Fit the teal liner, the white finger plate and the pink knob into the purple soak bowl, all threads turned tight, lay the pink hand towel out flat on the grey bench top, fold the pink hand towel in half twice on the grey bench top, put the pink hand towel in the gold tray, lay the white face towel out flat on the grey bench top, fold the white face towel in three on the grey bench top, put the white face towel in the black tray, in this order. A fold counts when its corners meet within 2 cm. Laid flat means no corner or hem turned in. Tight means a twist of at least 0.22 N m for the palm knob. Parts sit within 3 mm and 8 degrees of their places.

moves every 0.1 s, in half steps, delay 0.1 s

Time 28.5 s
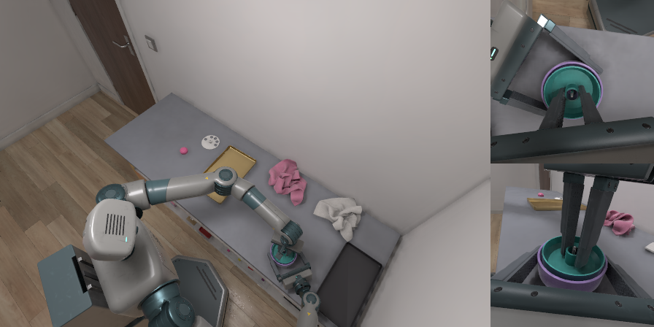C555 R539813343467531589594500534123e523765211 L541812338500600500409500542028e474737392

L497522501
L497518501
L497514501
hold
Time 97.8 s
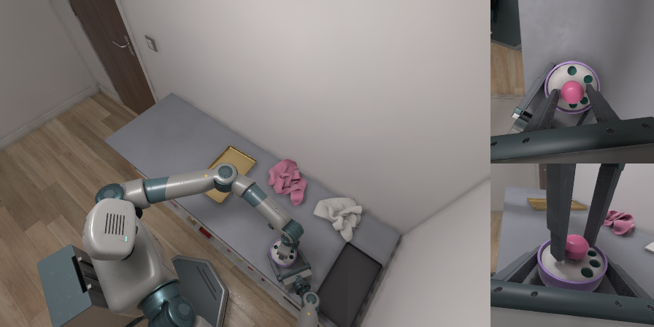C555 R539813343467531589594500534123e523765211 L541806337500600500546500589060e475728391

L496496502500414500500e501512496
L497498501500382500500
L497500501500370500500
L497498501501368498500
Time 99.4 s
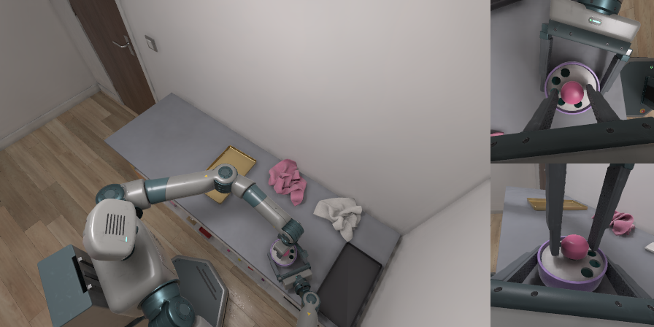C555 R539813343467531589594500534123e523765210 L541805337500600500442500418060e475731391

L497498501501370498500e499514494
L496498499500370500500
L497498501500368500500
L497498501500368500500
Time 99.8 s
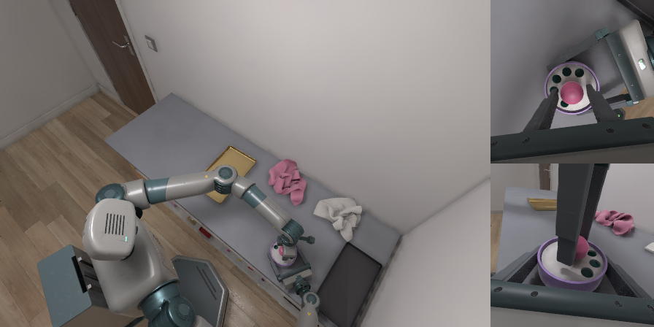C555 R539813343467531589594500534123e523765211 L541805337500600500518500402060e475733391

L497498501501368498500
L494496501501370498500
L494496501501370498500
L494496501500370500500
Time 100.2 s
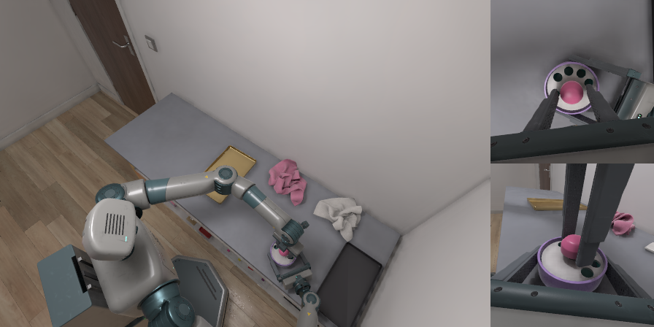C555 R539813343467531589594500534123e523765211 L541805337500600501583500444060e475733392

L497498501498368499500
L497498501500368500500
L497498501500376500500
L497496501500414500500
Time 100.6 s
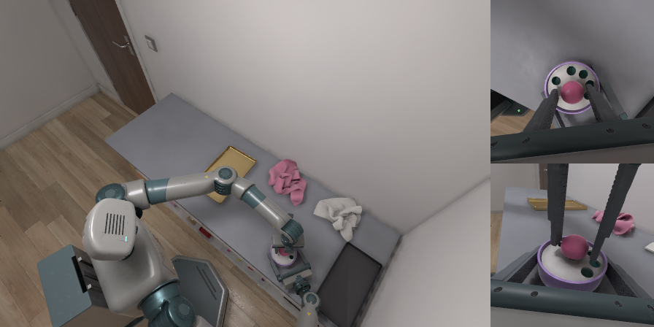C555 R539813343467531589594500534123e523765211 L541805337500600500598500520060e475735391

L497498501500456500500
hold
L496498499
hold
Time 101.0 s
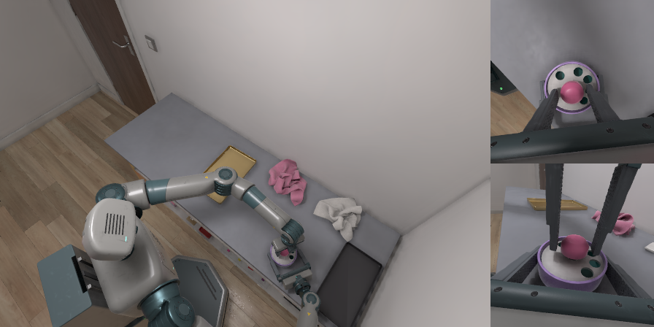C555 R539813343467531589594500534123e523765211 L541805337500600500592500538060e475735391

L496496499500500500497
hold
L497498501500500500497
L497498501
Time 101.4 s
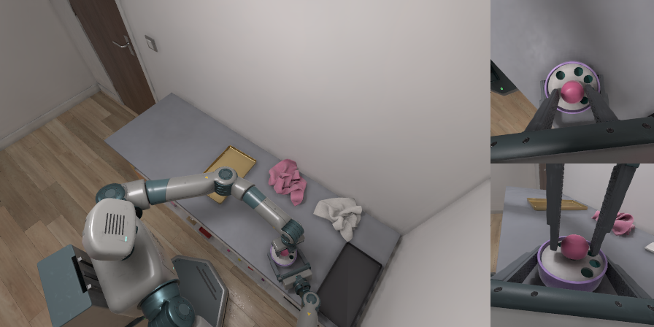C555 R539813343467531589594500534123e523765211 L541805337500600500592500538054e475735391

L497498501501500498497
hold
L497496501498500499497
hold
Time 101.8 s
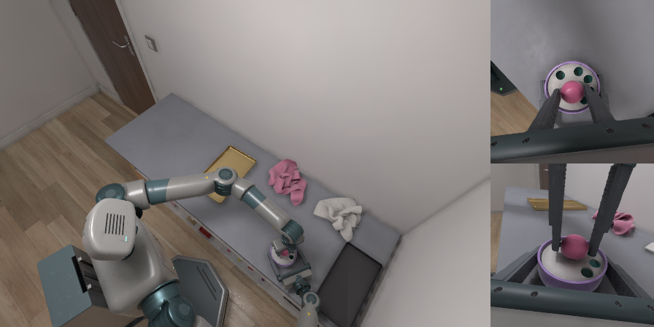C555 R539813343467531589594500534123e523765211 L541805337500600501592500538048e475735391

L496498502500500500497
hold
L496498499500500500497
hold
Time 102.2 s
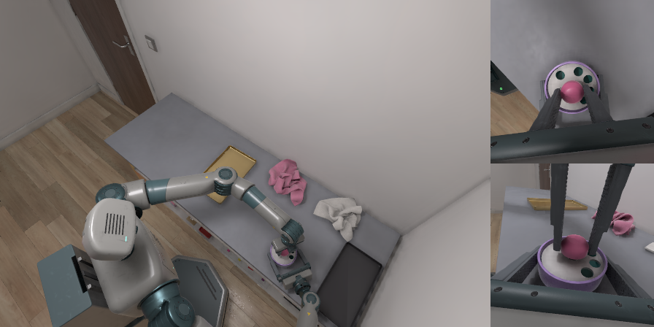C555 R539813343467531589594500534123e523765211 L541805337500600500592500538047e475735391

hold
L497498501500542500500
L497498501500582500500
L497498501500614500500
L497498501500620500500
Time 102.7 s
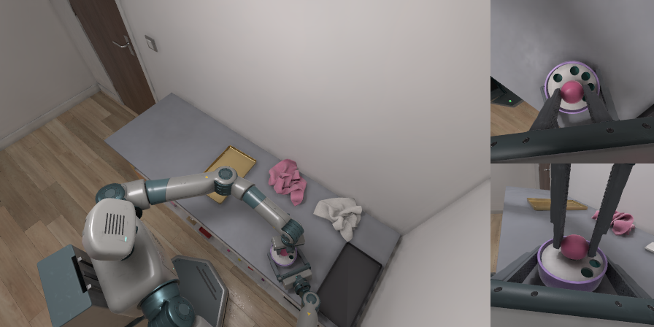C555 R539813343467531589594500534123e523765211 L541805337500600500600500501047e475734391

L497500501500622500500
L497500501500622500500
L497498501500624500500
L497498501500624500500
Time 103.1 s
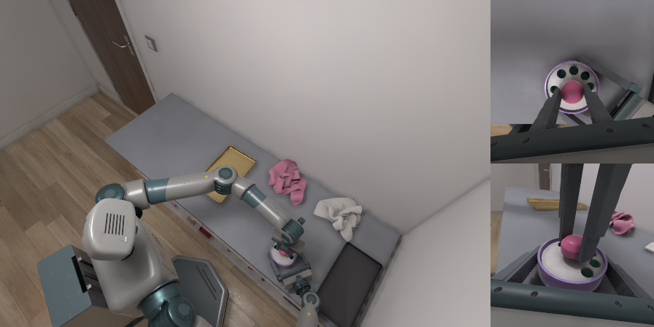C555 R539813343468531589594500534123e523765211 L541805337500600500574500433047e475733391

L497498501500622500500
L496498502500622500500
L496498502500622500500
L496498502498622499500
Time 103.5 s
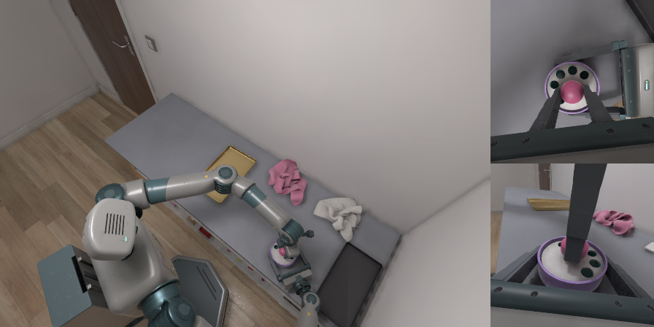C555 R539813343468531589594500534123e523765211 L541805337500600500509500400047e475732391

L497498501500622500500
L497498501501622498500
L498498499501624498500
L497498501500624500500
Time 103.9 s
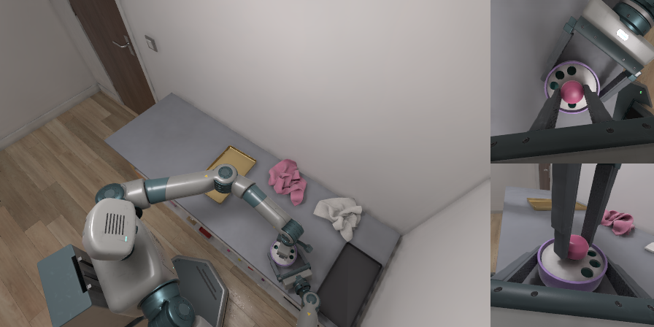C555 R539813343468531589594500534123e523765211 L541805337500600500439500421047e475730392

L497498501500624500500
L497498501500622500500
L496498499500622500500
L496498499500622500500
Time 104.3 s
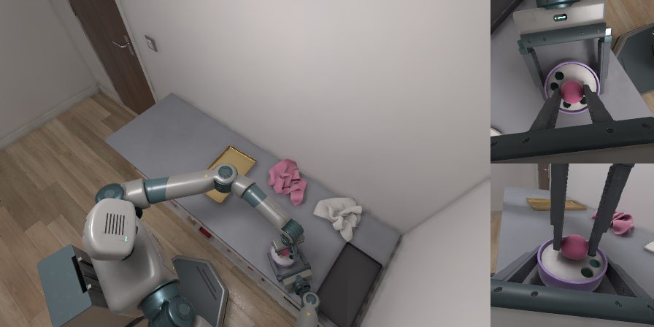C555 R539813343468531590594500533123e523765210 L541805337500600501402500482047e475730392

L496498499500624500500
L497498501500624500500
L497496501500626500500e502508494
L496496499499624502500
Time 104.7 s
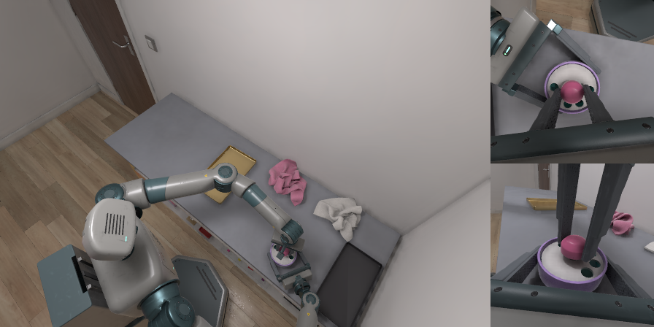C555 R539813343468531590594500534123e523765210 L541806337501600501416500554048e475729392

L494496498499624502500
L494496498500624500500
L496498499500626500500
L497498501500626500500
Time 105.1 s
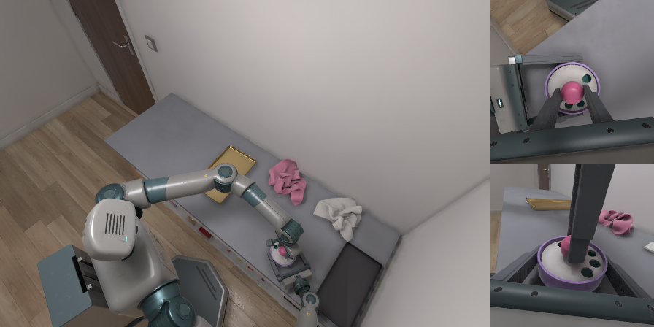C555 R539813343468531590594500533123e523765210 L540805337500600500474500597048e475729392

L497496501500624500500
L497496501501618498500
L497496501503582499500
L498496499500544500500
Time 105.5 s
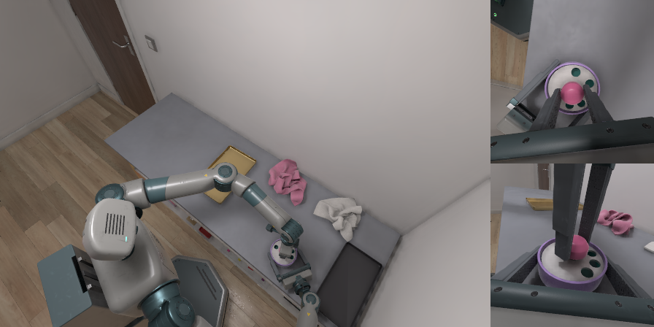C555 R539813343468531590594500534123e523765210 L540805337500600500541500591047e475729392

L497498501500514500500
hold
hold
L496496499500500500513
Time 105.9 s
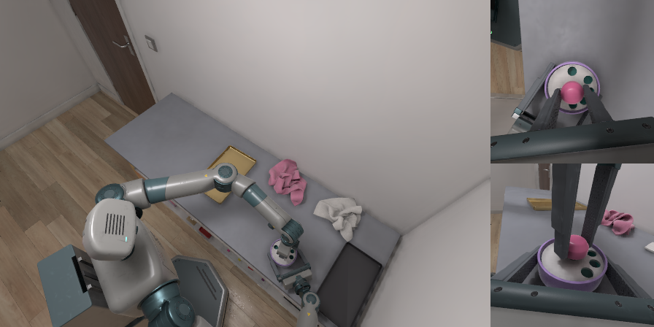C555 R539813343468531589594500534123e523765210 L541806337500600500546500589047e475729392

hold
hold
hold
L497498501500492500500
L497498501500456500500
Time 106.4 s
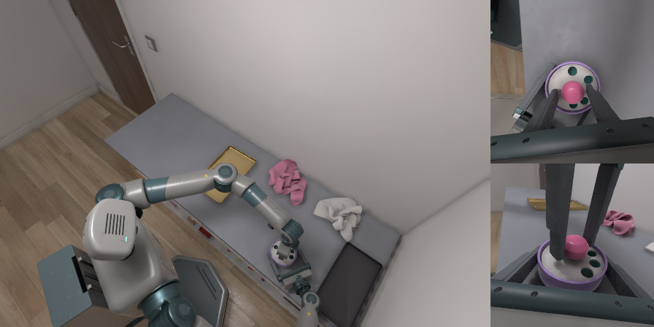C555 R539813343467531589594500534123e523765211 L540805337500600500546500589060e475729392

L497498501500414500500
L497498501501384498500
L497498501501374498500
L496498499501372498500
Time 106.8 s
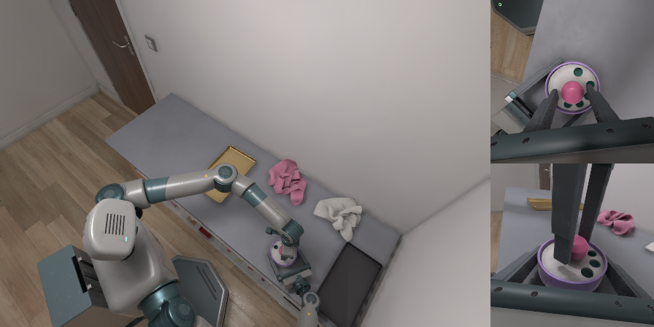C555 R539813343467531589594500534123e523765211 L540805337500600500497500600060e475729391

L494496501498372499500
L496498502498372499500
L498498503498378499500
L497498501500414500500
